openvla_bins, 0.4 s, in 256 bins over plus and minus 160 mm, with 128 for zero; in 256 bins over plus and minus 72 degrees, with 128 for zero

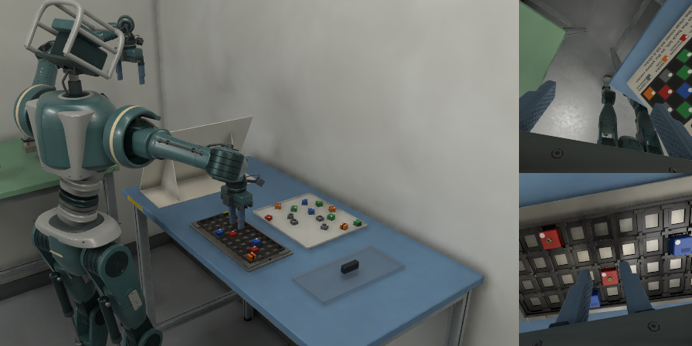R -74 163 1780, -1 92 40, 65 31 -70, 32. L -502 -367 2116, 0 92 40, 83 22 -51, 110. Base. Camera 910, 0 -92 -40

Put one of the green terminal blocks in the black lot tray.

189 106 180 128 107 119 74 128 128 128 128 128 128 255 128 128 128
